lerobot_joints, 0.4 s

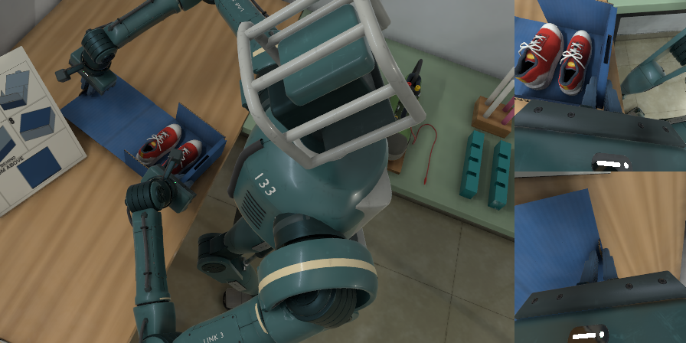R joints 96 70 -115 100 66 -65 -11, 486 -444 859, 28 -24 -93, 70 -61 37, 10. L joints 48 10 -77 105 79 -66 -52, 242 -154 855, -38 -60 -70, -74 65 -16, 13. Torso joints 371. Base. Camera 263 450 1838, -17 -53 -83, -99 10 13
{"right_j1.pos": 96.1, "right_j2.pos": 70.4, "right_j3.pos": -114.8, "right_j4.pos": 100.0, "right_j5.pos": 66.0, "right_j6.pos": -65.1, "right_j7.pos": -11.0, "right_grip.pos": 9, "left_j1.pos": 48.5, "left_j2.pos": 10.1, "left_j3.pos": -77.0, "left_j4.pos": 105.2, "left_j5.pos": 78.6, "left_j6.pos": -66.4, "left_j7.pos": -52.3, "left_grip.pos": 12, "t1.pos": 371.4, "forward.pos": 0.0, "left.pos": 0.0, "turn_left.pos": 0.0}

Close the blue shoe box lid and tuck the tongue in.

{"right_j1.pos": 96.8, "right_j2.pos": 65.5, "right_j3.pos": -114.0, "right_j4.pos": 85.6, "right_j5.pos": 89.4, "right_j6.pos": -70.1, "right_j7.pos": -28.7, "right_grip.pos": 21, "left_j1.pos": 48.4, "left_j2.pos": 10.3, "left_j3.pos": -77.1, "left_j4.pos": 105.5, "left_j5.pos": 78.0, "left_j6.pos": -66.0, "left_j7.pos": -52.1, "left_grip.pos": 0, "t1.pos": 371.8, "forward.pos": 0.0, "left.pos": 0.0, "turn_left.pos": 0.0}
